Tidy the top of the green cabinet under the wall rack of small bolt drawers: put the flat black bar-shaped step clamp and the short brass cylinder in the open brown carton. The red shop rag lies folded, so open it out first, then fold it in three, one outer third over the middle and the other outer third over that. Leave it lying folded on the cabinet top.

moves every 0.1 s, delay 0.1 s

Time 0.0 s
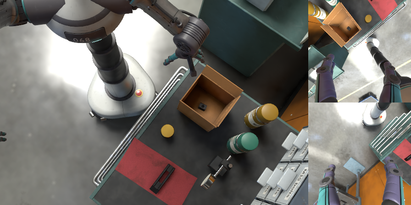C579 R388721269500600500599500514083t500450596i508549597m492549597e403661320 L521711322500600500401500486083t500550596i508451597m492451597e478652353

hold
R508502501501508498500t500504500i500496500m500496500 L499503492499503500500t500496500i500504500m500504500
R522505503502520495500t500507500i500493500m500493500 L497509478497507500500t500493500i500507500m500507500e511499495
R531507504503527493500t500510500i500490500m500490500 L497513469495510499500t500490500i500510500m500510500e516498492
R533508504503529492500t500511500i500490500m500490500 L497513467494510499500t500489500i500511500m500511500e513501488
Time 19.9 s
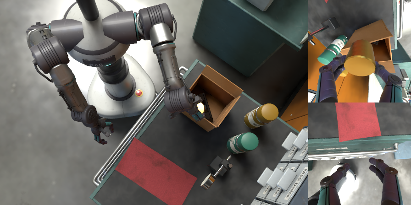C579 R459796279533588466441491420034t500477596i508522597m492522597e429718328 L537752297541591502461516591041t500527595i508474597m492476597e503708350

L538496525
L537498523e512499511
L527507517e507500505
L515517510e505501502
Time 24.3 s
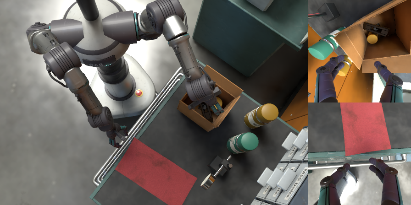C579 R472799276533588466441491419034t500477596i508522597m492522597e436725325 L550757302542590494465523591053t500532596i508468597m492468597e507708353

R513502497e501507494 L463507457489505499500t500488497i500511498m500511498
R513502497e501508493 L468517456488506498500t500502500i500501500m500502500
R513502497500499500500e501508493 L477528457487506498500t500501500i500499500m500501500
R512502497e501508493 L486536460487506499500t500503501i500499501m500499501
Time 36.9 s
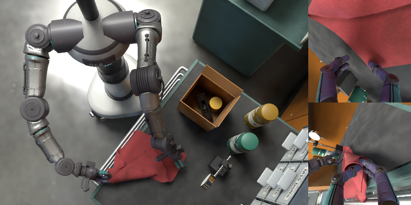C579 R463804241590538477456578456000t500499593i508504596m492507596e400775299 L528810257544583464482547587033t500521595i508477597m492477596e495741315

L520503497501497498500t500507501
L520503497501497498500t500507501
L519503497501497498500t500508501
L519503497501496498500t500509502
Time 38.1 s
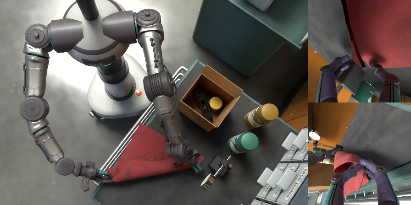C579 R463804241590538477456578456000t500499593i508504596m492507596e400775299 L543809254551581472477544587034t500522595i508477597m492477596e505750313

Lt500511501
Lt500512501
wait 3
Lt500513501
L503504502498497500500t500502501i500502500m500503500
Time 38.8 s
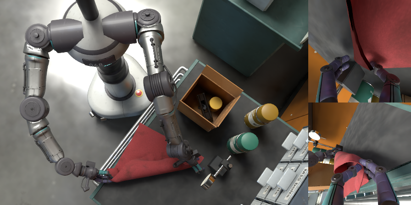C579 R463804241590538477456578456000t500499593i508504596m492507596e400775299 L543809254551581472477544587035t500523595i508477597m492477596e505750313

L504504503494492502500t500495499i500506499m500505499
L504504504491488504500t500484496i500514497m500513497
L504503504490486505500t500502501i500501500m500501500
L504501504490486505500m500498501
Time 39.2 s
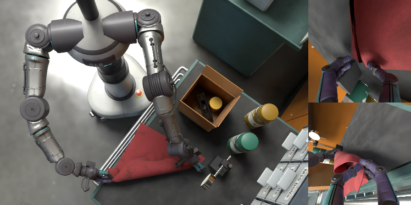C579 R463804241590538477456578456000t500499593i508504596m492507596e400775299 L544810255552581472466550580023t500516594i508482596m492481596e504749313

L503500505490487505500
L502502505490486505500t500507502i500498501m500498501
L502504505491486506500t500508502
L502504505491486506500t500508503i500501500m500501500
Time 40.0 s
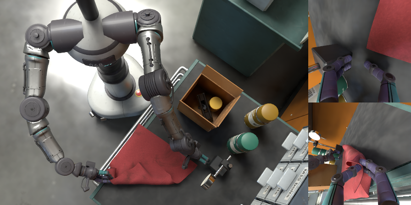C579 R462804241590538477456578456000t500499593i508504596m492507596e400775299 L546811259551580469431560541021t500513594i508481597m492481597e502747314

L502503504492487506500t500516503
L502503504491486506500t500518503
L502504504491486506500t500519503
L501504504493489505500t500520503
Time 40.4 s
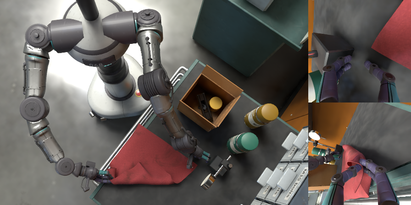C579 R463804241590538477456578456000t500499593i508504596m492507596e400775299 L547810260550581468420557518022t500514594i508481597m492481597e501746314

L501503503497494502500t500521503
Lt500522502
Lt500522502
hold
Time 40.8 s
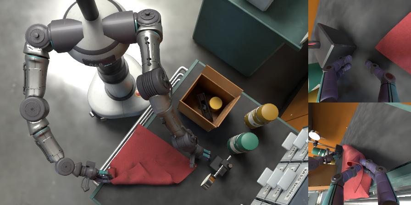C579 R463804241590538477456578456000t500499593i508504596m492507596e400775299 L547810260550580468416555505024t500516595i508481597m492481597e500746314

Lt500522501
Lt500523501
L497495501t500524501
L490486502
L478481501499496503500t500518499i500499500m500499500
L463481499496488509500t500501500
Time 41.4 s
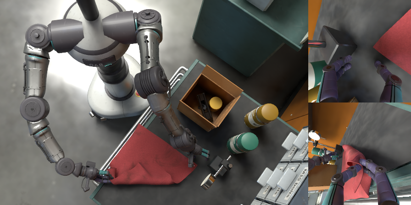C579 R463804241590538477456578457000t500499593i508504596m492507596e400775299 L544806261550581469416554504043t500536597i508481597m492481597e499743315

L453483497494482513500t500491500i500504499m500505499
L449485495493480515500t500495500i500499500m500499500
L447488494493480515500t500494499i500498500m500498500e483493506
L447492494493479515500t500495500e489494505
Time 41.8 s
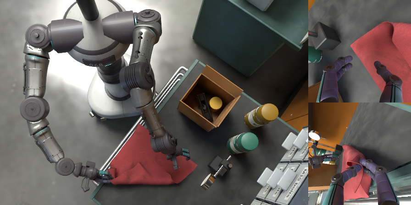C579 R463804241590538477456578457000t500499593i508504596m492507596e400775299 L523799259541587473409535476039t500532596i508482596m492482596e488738317

L449497494493479515500t500494500i500497500m500497500e490498503
L450502494493481514500t500495500e491503500
L451507494494482513500t500495500e492507499
L452509494494482513500t500493499i500505499m500505499e493510497
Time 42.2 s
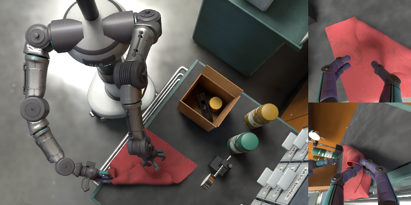C579 R463804241590538477456578457000t500499593i508504596m492507596e400775299 L500799256530592474416512447036t500526596i508478597m492479596e484738319

L462508495495485510500t500499500i500499500m500499500e495509498
L481505498497492505500t500499500
hold
hold
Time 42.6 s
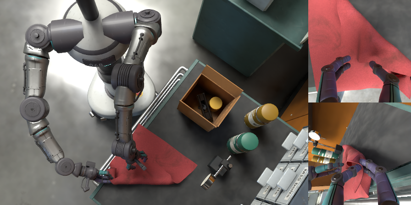C579 R463804241590538477456578456000t500499593i508504596m492507596e400775299 L487802255523594473426500433033t500523596i508479596m492479596e481741318

hold
hold
L503510496
L507520493i500501500m500501500e509518490
L507519493t500495499i500503500m500503500e510517492
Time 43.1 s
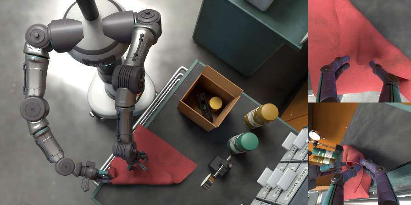C579 R463804241590538477456578456000t500499593i508504596m492507596e400775299 L488805253523594473426499433034t500523596i508478597m492478596e482743317

L504514495t500499500i500501500m500501500
L502507498
hold
Lt500501500
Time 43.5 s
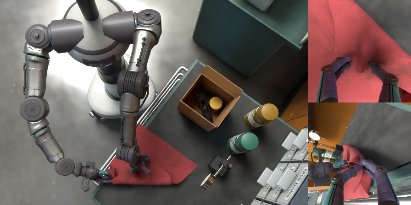C579 R463804241590538477456578457000t500499593i508504596m492507596e400775299 L490810252523594473426499433031t500521596i508479597m492479596e484748314

Lt500498500i500502500m500501500
Lt500495500i500505500m500505500
hold
Lt500495500i500505500
Lt500495500i500505500m500504500
Lt500495500m500504500
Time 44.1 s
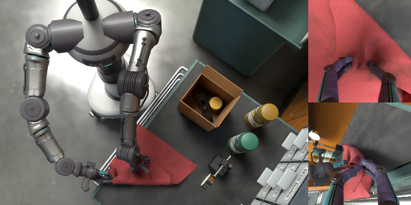C579 R463804241590538477456578457000t500499593i508504596m492507596e400775299 L490810252523594473426499433023t500517596i508483597m492483596e484748314

Lt500495500i500505500m500504500
Lt500495500i500505500m500504500
Lt500495500m500504500
Lt500495500i500505500m500504500
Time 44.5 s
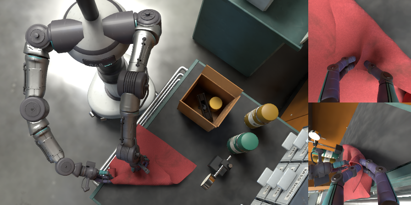C579 R463804241590538477456578456000t500499593i508504596m492507596e400775299 L490810252523594473426499433013t500512596i508488597m492487597e484748314

Lt500495500i500505500m500505500
Lt500494500i500505500m500505500
Lt500494499i500505500m500505500
Lt500493499i500505500m500505500
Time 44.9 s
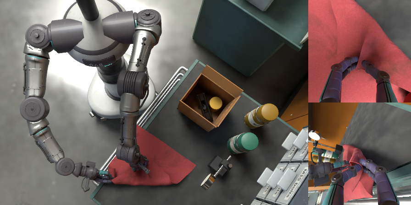C579 R463804241590538477456578456000t500499593i508504596m492507596e400775299 L490810252523594473426499433005t500509597i508493597m492491597e484748314

Lt500492499i500506500m500506500
Lt500497498i500507499m500506499
Lt500498498i500508499m500507499
Lt500497498m500508499
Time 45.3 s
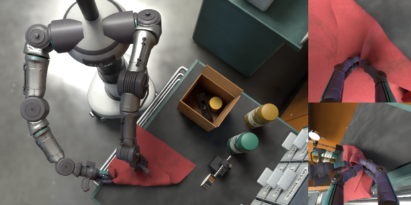C579 R463804241590538477456578456000t500499593i508504596m492507596e400775299 L490810252523594473426499433002t500507598i508495598m492494598e484748314

hold
Lt500490496i500506497m500505497
Lt500483492i500511494m500510494
Lt500477488i500516491m500514491
Lt500477488i500516491
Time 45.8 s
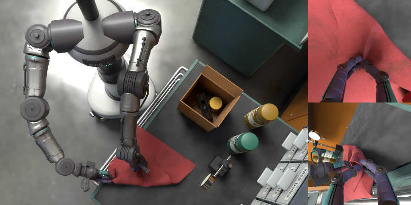C579 R463804241590538477456578456000t500499593i508504596m492507596e400775299 L490810252523594473426499433000t500509598i508498598m492497598e484748314

Lt500478488
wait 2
R498500500 L500491496499508505500
R495500500 L500481491497515511500
R494500500 L501478487495517512500
R495500500 L500479485493517509500
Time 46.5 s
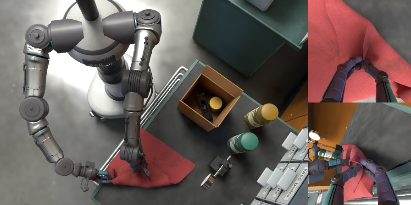C579 R462804241590538476456578456000t500499593i508504596m492507596e399775299 L490806250512594469419492442000t500509598i508498598m492497597e489745314

R495501500 L499480481491516502500
R494501500 L499481478488514497500
R494500500 L498486477485512495500
R495500500 L498490476483511494500
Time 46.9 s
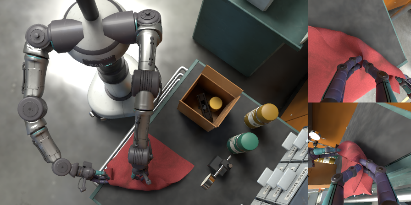C579 R459805241590538477456578456000t500499593i508504596m492507596e398775300 L489797241499590456408482465000t500509598i508498598m492497597e494745314

R495500501 L498496477482511493500
R494501501 L498500479480510493500
R494501500 L499502480480508494500
R495500500 L499503481481507495500
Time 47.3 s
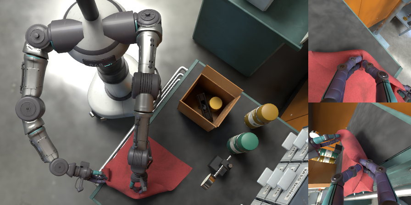C579 R457805241590538477456578456000t500499593i508505597m492507596e396775300 L488795231498574433402484486000t500509598i508498598m492497597e494749313

R497500500 L499502488488505496500
hold
hold
hold
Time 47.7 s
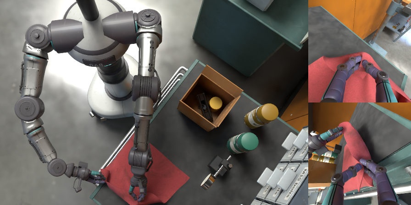C579 R456805240590538476456578456000t500498593i508505597m492507596e395775300 L488796225496561421401488496000t500509598i508498598m492497597e494753312

hold
hold
hold
Li500517490
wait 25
Rt500505498i500492496m500492497 Lt500471479i500523484m500521486
Rt500498501i500499498m500498499 Lt500465469i500529476m500527479
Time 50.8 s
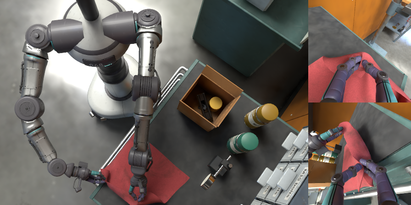C579 R456805240590538476456578456000t500498593i508505597m492507596e395775300 L488796225496561421401488496000t500509598i508498599m492497597e494753312

Rt500489503i500507500m500506501 Lt500465468
Rt500487503i500509500m500508501 Lm500527479
Rt500487502i500510501m500509501
Rt500493500i500506500
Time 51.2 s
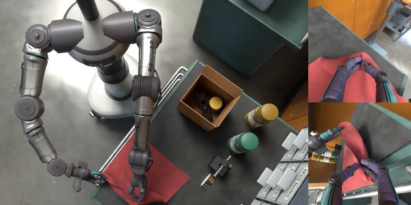C579 R455805240590538476456578456008t500490595i508510597m492510596e395775300 L488795225496561421401488495000t500508597i508498598m492497597e494753312

Rt500497500m500502500
hold
R500500500
hold
R499500500
R499501499
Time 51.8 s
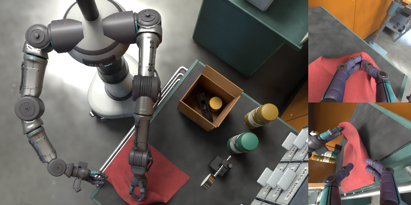C579 R455805240590538477456578457021t500483596i508515597m492515597e395776300 L488795225496561421401488495000t500508597i508498598m492498597e494753312

R499501499 L500500500t500468472i500527479m500524482
L500501499499501499500t500481487i500512490m500510492
R494499500t500497500i500503500m500504500 L499501499499502499500t500502498i500492498m500492499
R485498501t500496500i500505500m500505500 L499501500499502498500t500510499i500485499m500485500
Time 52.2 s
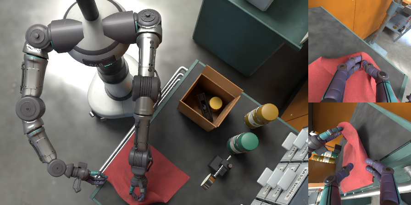C579 R455806240590538477456578457021t500483596i508515597m492515597e396776300 L488796225496561421401489496000t500508597i508497598m492497597e494753312

R480496502t500496500 L499500500t500513500i500484499m500485500
R478495502 L498500499499502498500
R477495502 Lt500504500i500495500m500495500
R478495502 L499501499499502499500m500499500
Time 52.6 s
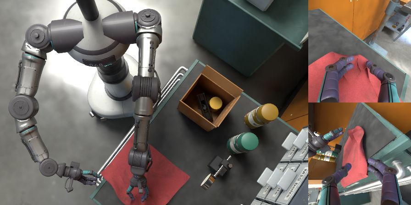C579 R447804240590538477456578457029t500480596i508520597m492520597e389775301 L487796224496560420400491499024t500518596i508483596m492483596e494754312

R483496502 L499501500499502498500
L499500500499501498500
L499494504499501499500t500504500i500496500m500496500
R500499500 L500484514t500507500i500493500m500493500
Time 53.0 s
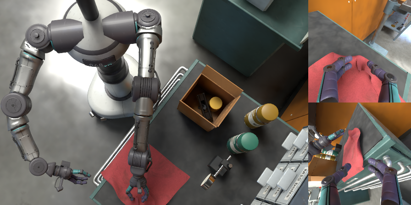C579 R440803241590538476456578456030t500479596i508520597m492520597e384774302 L487796224495559419400494501026t500519596i508482597m492482596e494755312

L502478522
L502476524
L502475523
L502475523
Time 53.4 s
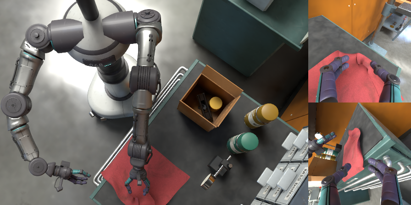C579 R440803241590538476456578456030t500479596i508520597m492520597e385774302 L487788232495559419400494502038t500525596i508476597m492476596e493739317

L501481518
L500491509
hold
hold
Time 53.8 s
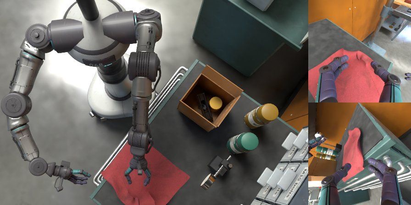C579 R440803241590538477456578456030t500479596i508520597m492520597e385774302 L488780239495559419400494502039t500526596i508475597m492475596e493729323

hold
R504499507494499504500t500497500i500503500m500503500 L505508505508506496500t500504500i500496500m500496500
R508499514488499508500t500493500i500507500m500507500 L510515511515512493500t500507500i500493500m500493500
R510499518486499510500t500492500i500508500m500508500 L513516513517514492500t500510500i500490500m500490500
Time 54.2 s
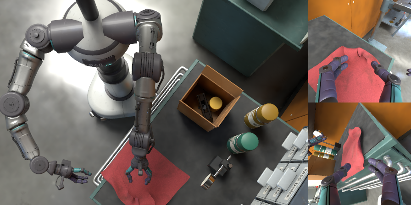C579 R441803243588540475453574451032t500478596i508521597m492521597e383773303 L489783241493565425400498508042t500527596i508474597m492474596e496729322

R510498518486498510500i500506500 L513516513517514492500t500511500i500489500m500489500
R509499517486498509500 L512516513517514492500t500512500i500488500m500488500
R509499517486499509500 L512516513517514492500t500511500i500488500m500489500
R510499517486499510500 L512517513517513492500t500508500i500492500m500492500
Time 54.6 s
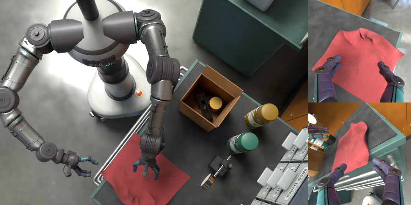C579 R445803250582546467445554436045t500471596i508528597m492528597e376767305 L494791247488584446405505529068t500540596i508461597m492461597e507733321

R510499517486498510500 L511517513517513492500
R510499518487498509500 L511517513517514492500
R510499518487498509500 L511517512517514492500
R510499517486498509500 L511517512517513492500
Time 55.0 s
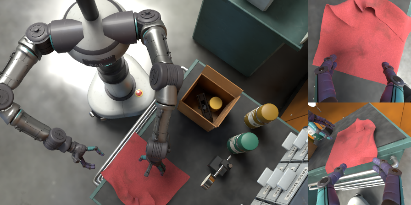C579 R450802258576550459440531426046t500471596i508528597m492528597e377757305 L500798253490596472414506550080t500546596i508455597m492455597e510740318

R509499517486499509500e530461499 L509518511516512493500
R509499517486499510500 L506518507511508496500
R509499517486499510500 L503516504504503498500
R509499517486499510500 L501516502
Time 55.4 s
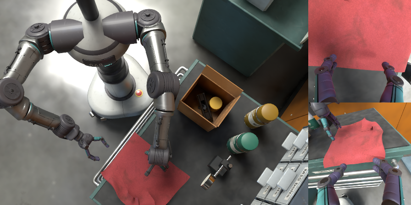C579 R454802265570551450439505421046t500471596i508528597m492528597e389741305 L503806257496600493422501563080t500546596i508455597m492455597e508749314

R508499515487499509500 L500514501
R505499509492499505500 L500509500
hold
R500500501
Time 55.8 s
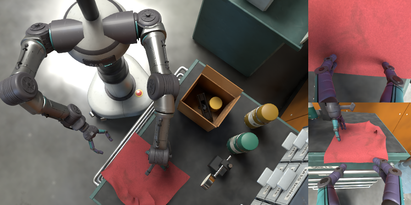C579 R456802270566549443441487420046t500471596i508528597m492528597e402733307 L503811257496600492422502563080t500546596i508455597m492455597e508752313

hold
hold
L500501500
L500502500
L500503500
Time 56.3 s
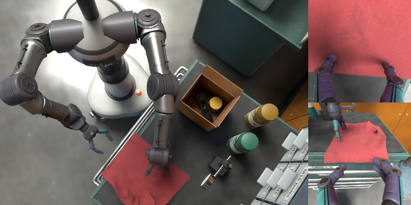C579 R456802270566549443441487420046t500471596i508528597m492528597e402733307 L503812257496600492422502563081t500547596i508455597m492455597e508752313

L501504502
L505504508501500500500
L511503513
L514503516501499499500t500498501
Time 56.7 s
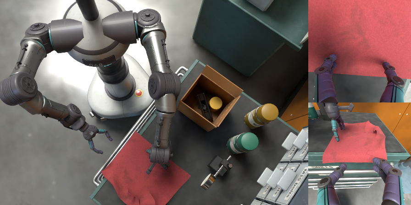C579 R456802271566549443441487420046t500471596i508528597m492528597e402733307 L505812259496600493422501563081t500547596i508455597m492454596e509751314

L514503517m500501501
L513503518501499499500
L514504518m500502501
L514504517501500499500
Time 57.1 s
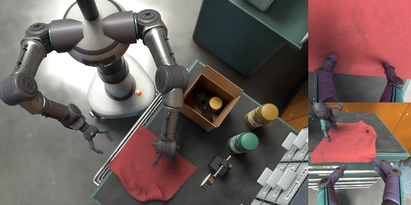C579 R456802271566549443441487420046t500471596i508528597m492528597e402733307 L510812266497600494421501562081t500547596i508455597m492454597e515744318

L514504517502499499500t500497501
L514504517
L514504518
L514504518501499499500
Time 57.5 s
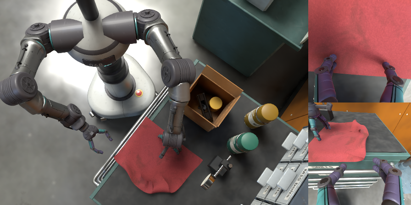C579 R456802271566549443441487420046t500471596i508528597m492528597e402733307 L516812273498600495421501561081t500547596i508455597m492454596e519739321

L513504516502499499500m500503501
L509504510t500497501
hold
hold
